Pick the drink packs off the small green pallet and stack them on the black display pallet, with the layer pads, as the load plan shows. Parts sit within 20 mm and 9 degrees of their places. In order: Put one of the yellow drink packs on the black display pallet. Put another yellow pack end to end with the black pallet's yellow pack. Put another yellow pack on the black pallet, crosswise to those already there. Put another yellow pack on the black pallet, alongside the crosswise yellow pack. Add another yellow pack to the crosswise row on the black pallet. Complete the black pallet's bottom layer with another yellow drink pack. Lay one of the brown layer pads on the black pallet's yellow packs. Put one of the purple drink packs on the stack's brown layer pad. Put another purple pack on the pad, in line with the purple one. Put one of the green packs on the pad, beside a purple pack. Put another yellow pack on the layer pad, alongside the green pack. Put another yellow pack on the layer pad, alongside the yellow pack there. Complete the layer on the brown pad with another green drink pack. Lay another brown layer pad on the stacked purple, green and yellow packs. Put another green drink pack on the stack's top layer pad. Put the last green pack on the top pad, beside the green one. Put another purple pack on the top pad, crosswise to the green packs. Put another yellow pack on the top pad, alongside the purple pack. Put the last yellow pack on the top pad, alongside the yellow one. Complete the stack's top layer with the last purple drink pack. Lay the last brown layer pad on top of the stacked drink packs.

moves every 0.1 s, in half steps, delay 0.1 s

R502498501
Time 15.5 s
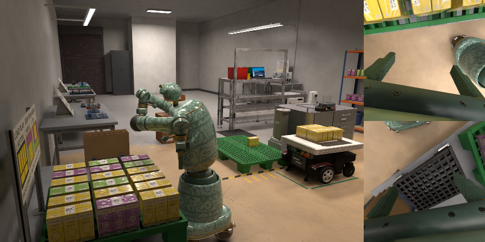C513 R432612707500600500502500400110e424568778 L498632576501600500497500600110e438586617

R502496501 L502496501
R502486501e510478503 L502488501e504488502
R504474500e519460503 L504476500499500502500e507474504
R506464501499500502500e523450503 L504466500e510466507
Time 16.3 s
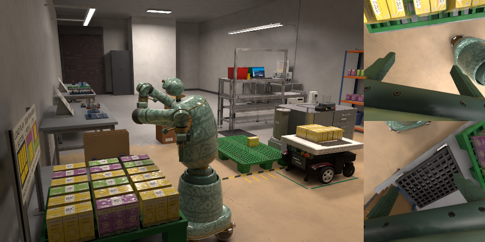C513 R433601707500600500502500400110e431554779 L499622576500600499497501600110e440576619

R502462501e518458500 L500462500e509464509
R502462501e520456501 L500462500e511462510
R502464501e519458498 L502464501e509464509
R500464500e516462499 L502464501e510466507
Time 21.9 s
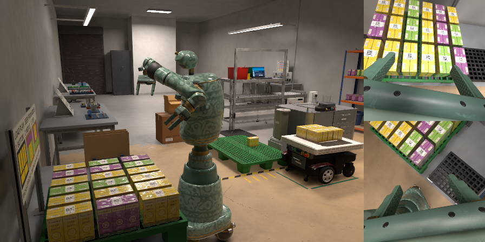C513 R438555684486588454404500529091e446513781 L481584585427566481475500597110e462514624

R505508487491536504500
R505510487491536504500
R505512487491536504500
R506512485493536505500
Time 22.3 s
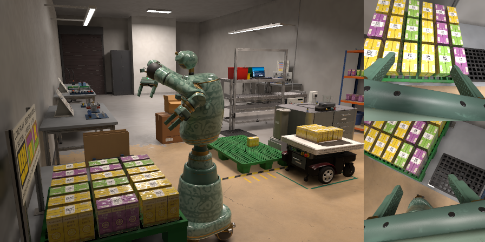C513 R438557681471584454416500554091e447511779 L481584585427566481475500597110e462514624

R506514485493538505500e522476462
R505514485495534506500
R507512486495530506500
R506510488495524504500
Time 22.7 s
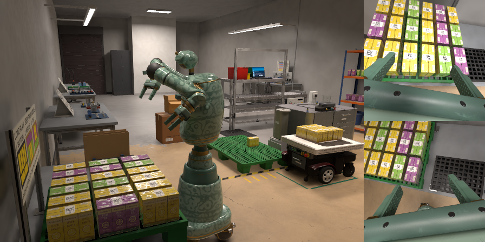C513 R439560678456581460432500574091e451507771 L481584585427566481475500597110e462514624

R505510489498516504500
R504508493
R504504497499502502500
hold
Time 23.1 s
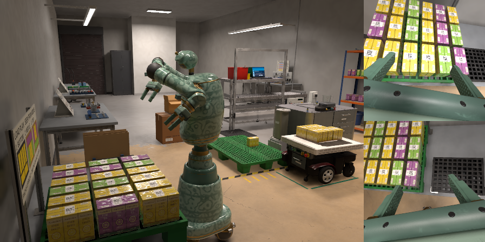C513 R440562676451579464440499580091e454505765 L481584585427566481475500597110e462514624

hold
R500498500
R500486500
R501466503
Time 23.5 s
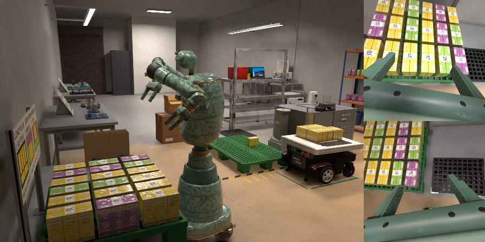C513 R440562676450579463440499580091e454505765 L481584585427566481475500597110e462514624

R489452521500502500500
R469448552500506500500
R455470576501510498500
R448502588502514496500
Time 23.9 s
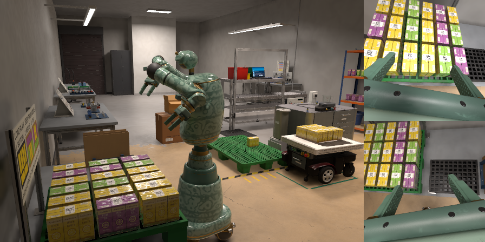C513 R436552683449579465443500582091e455502771 L481584585427566481475500597110e462514624

R448530588502516496500
R449542586502518496500
R450548585503520495497
R453550584505520496500
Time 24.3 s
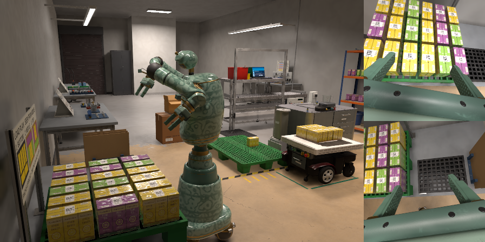C513 R425559702448580472453500588090e451504787 L481584585427566481475500597110e462514624

R453554584505522496500
R455556585504526493500
R455558583502528492500
R454558582502528492500
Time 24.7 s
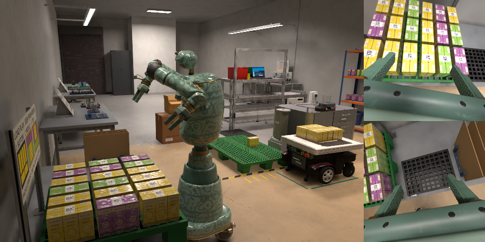C513 R415571720448584483469500595088e448510798 L481584585427566481475500597110e462514624

R456556581503530490497
R456556581503530490500
R456558581502530492500
R458558582502530492500
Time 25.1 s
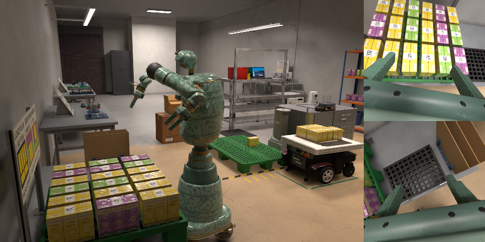C513 R405584737452587495490500600085e447517807 L481584585427566481475500597110e462514624

R458558582500530491500e498528526
R458558582500530491500e499530529
R459558580500528491500
R459556580499526493500
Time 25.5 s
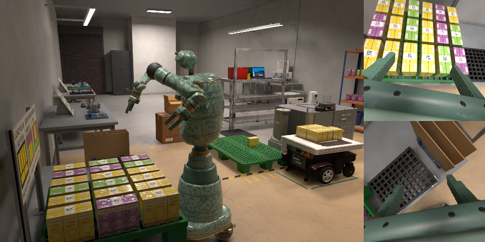C513 R396597755458590505512500599085e446524814 L481584585427566481475500597110e462514624

R459558580499526493500
R459558580498522495500
R459558580498520495500
R460556578497518496500
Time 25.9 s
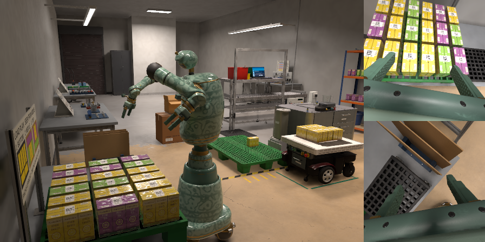C513 R387610772464593511530500596085e446533820 L481584585427566481475500597110e462514624

R460556578497518496500
R458558577499516497500
R459554571499512497500
R462546561500508500500
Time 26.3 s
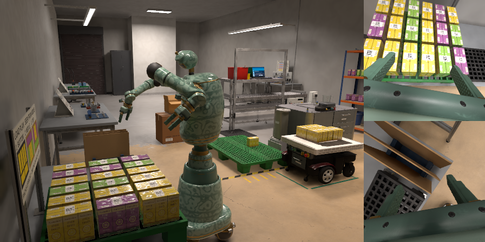C513 R378623789469594514542500591085e446542824 L481584585427566481475500597110e462514624

R466534548
R477522531
R487510516499500502500
R495504506
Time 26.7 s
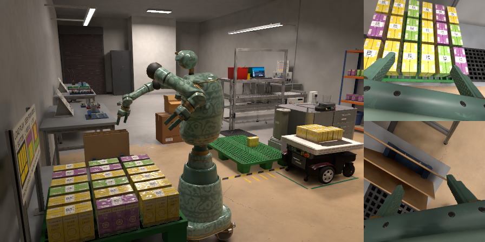C513 R372630798470594515544500590085e446549824 L481584585427566481475500597110e462514624

hold
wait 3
R503498499
hold
hold
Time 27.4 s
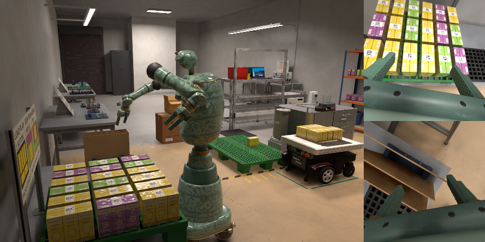C513 R372630799469594514544501590085e446550824 L481584585427566481475500597110e462514624

R500498500
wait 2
B501502501
B502506505
B505513511
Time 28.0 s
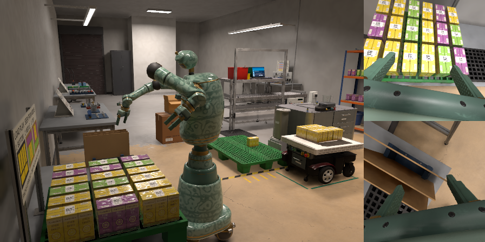C513 R371630798469594514544501590085e446550824 L481584584427566481475501597110e462514623

B508520518
B510527524
B512534529
B514540534
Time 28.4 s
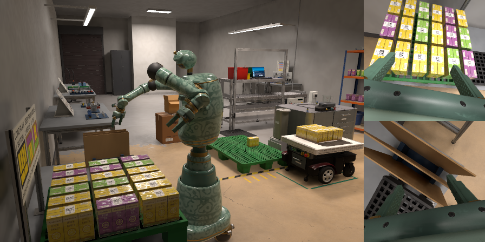C513 R364630778469594512538501592085e438550811 L486584572429566477469501595110e465514612

B516545540
B517551544
B519556548
B520560551
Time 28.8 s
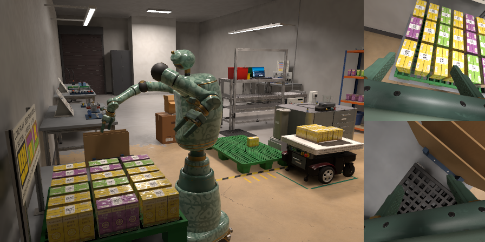C513 R353630737467594509527501596085e423550780 L499584547432566468458501591110e473514585

B521564555
B522566557
B522568559
B522568559
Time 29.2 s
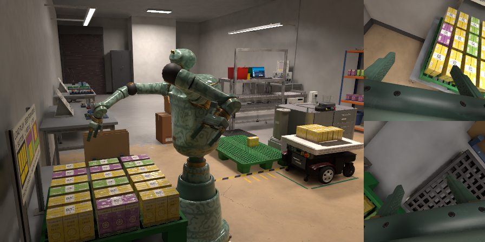C513 R346630679466594503511500599085e409550734 L522584515438566457444501583110e489514550

B523569559
B523569559
B522568558
B522566557
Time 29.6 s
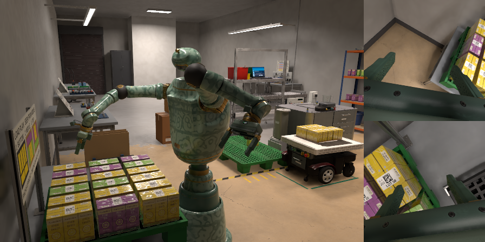C513 R350630616466594497493500600085e402550682 L552584486447566447430501571110e513514515

B521563554
B520560551
B519555548
B518551544
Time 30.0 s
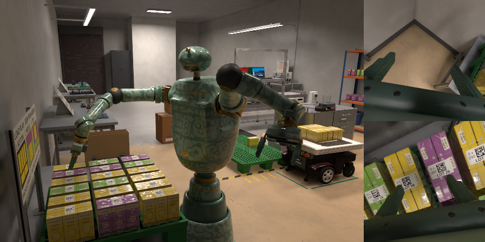C513 R363630562467594492477500597085e403550634 L583584465456566440420500559110e540514487

B516546540
B514540534
B512534529
B510527524
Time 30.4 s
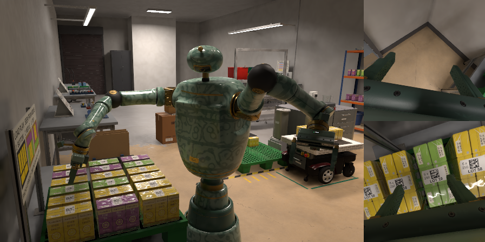C513 R377630524468594488466500594085e409550599 L606584453463566435413500550110e563514469

B507520517
B505513511
B502506505
hold
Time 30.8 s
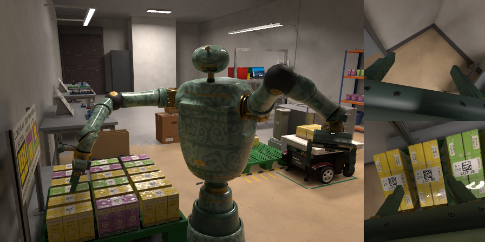C513 R384630509469594487462500592085e414550583 L617584449466566433411500546110e574514462

hold
hold
hold
hold
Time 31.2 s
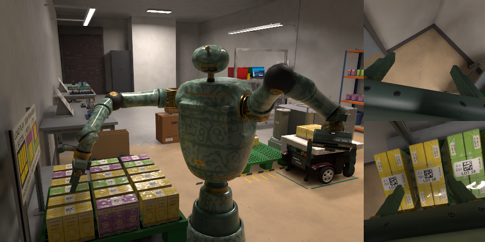C513 R384630510469594487462500592085e414550582 L617584450466566433411500546110e575514462

hold
R488514503500502500500
R479530505
R479544505500504500500
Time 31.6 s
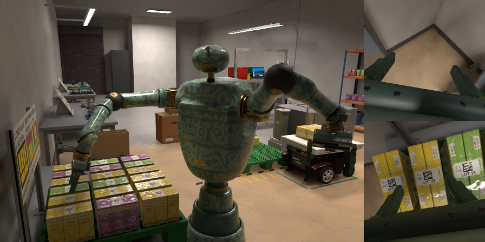C513 R382632510469594487463500593085e414550582 L617584450466566433411500546110e575514462

R483548504
R490552502
R498548500500500502500
R502540500
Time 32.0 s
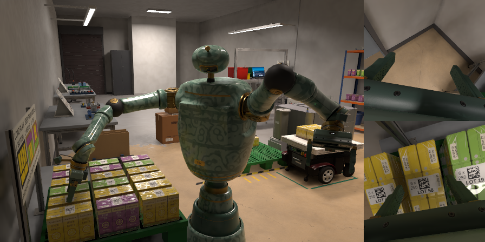C513 R379643511469594488464500593085e415558580 L616584450466566433411500546110e575514462

R500528502
R500514502
hold
R500500500
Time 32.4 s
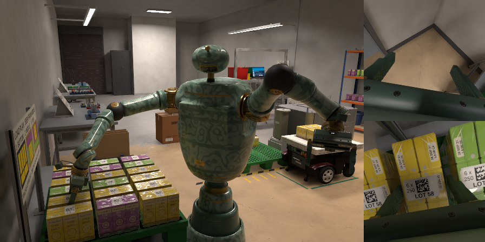C513 R379648511468594488464500593085e417562578 L616584450466566433411500546110e575514462

R500500500500500500478
hold
hold
hold
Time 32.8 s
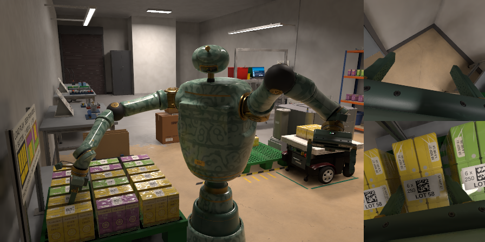C513 R379648511468594488464500593074e417562578 L616584450466566433411500546110e575514462

R500494500
R500474500
R500446500
R500406498
R502372500
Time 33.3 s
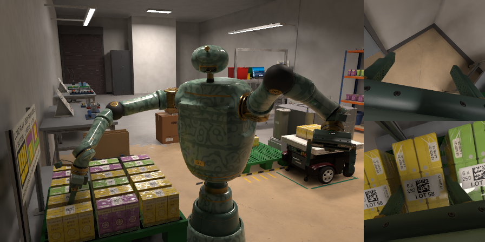C513 R379645511469594489464499593075e416560579 L616584449466566433411501546110e575514462

R502362500
R500368500
R500382516
R499390537
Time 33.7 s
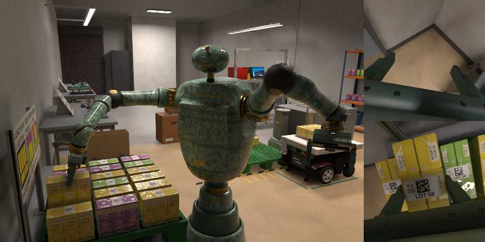C513 R380621512469594489464499593075e414546584 L616584449466566433411501546110e575514462

R500414570
R500438595e487460602
R499462610499504502500e491476610
R500472612498506500500e499492608
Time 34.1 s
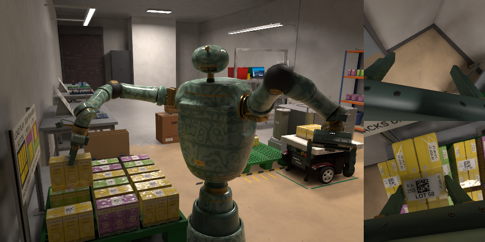C513 R379606525468594488464499593075e411536600 L616584449466566433411501546110e575514462

R500476612498510500500e505500608
R502480613498514500500e511510607
R502482611498516500500e517524607
R502484613498518500500
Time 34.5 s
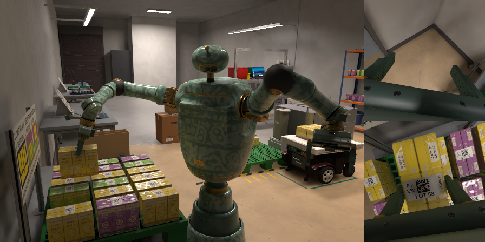C513 R379604549468594491470499596075e412536623 L616584449466566433411501546110e575514462

R502484613498518500500
R502484613498520500500
R502486611499522502500
R504488611499522502500
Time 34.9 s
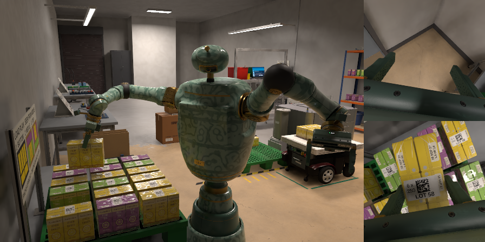C513 R379603573467594495484499599075e418544645 L616584450466566433411501546110e575514462

R504488611498524500500
R504488613498526500500
R504488613497526503500
R506490612497528503500
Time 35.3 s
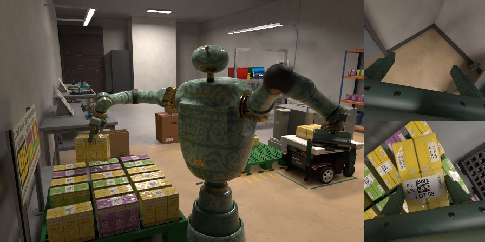C513 R380604598467594501501499600075e430555662 L616584450466566433411501546110e575514462

R506492612499530502500e565522551
R506494612500532502500e564502550
R508494612500532502500e563488546
R510494611499532502500e562482542
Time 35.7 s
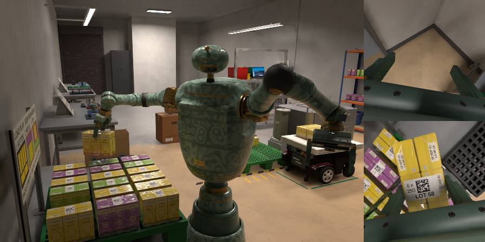C513 R381605622468594508522499597075e444560673 L616584450466566433411501546110e575514462

R511498613499534502500e563476535
R512500612500534502500e557482529
R514504612502532501500
R514506610502532501500
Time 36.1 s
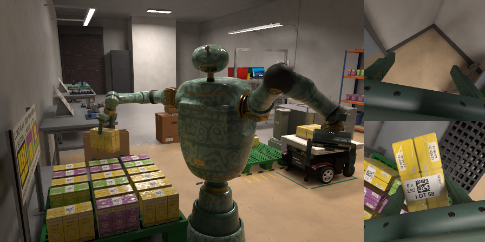C513 R383607646470594515546500589075e457557681 L616584450466566433411501546110e575514462

R518508609500532500500e543490516
R520510609500530500500e543492514
R522514608502528501500e534490510
R521518606502528501500e531488509
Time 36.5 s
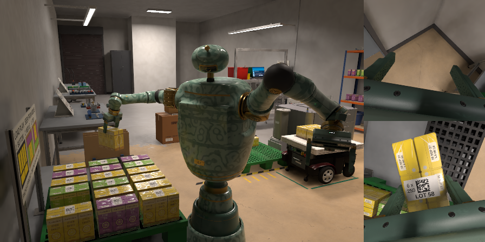C513 R386612670475594521565500576075e467557684 L616584450466566433411501546110e575514462

R521522604500528502500e524496506
R522526602500526500500e519508503
R521532598502522500500e509500502
R521536598502522500500e500504500
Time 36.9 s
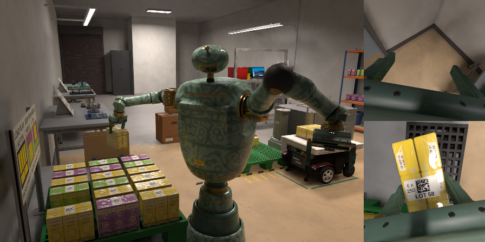C513 R390619692479594526579501561075e472558686 L616584450466566433411501546110e575514462

R521536596502520501500e498514499
R520540592502518501500e495518497
R519544590502518500500e486524493
R518546586502516500500e474536486 Le500500500
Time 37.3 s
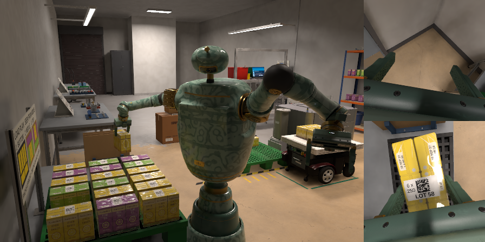C513 R394631714483594529587501549075e472561685 L616584450466566433411501546110e575514462

R518544576502514500500e474534486
R512534561502512500500e467530484
R509522543502508500500e472516487
R507510527502504501500e482508492
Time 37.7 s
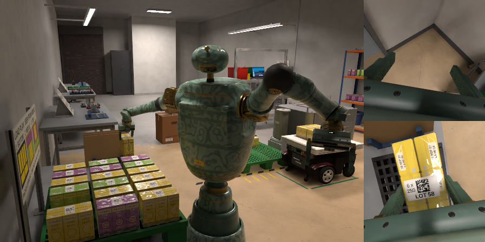C513 R397643731487594531592500539075e466570682 L616584450466566433411501546110e575514462

R503496512e493502498
hold
hold
hold
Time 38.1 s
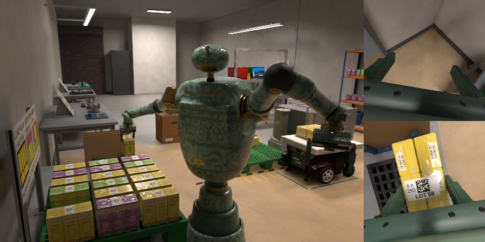C513 R398646735487594532593500537075e463572680 L616584450466566433411501546110e575514461

hold
R501488498
R501500496
R502518493
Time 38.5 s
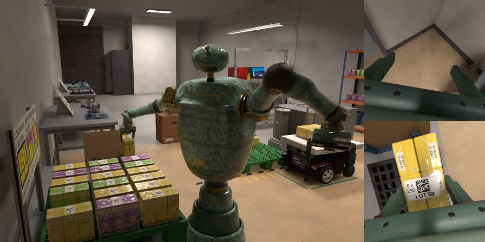C513 R398646734487594532593500537075e463572680 L616584450466566433411501546110e575514462

R502532491
R504534493
R502526493
R503518495502502500500
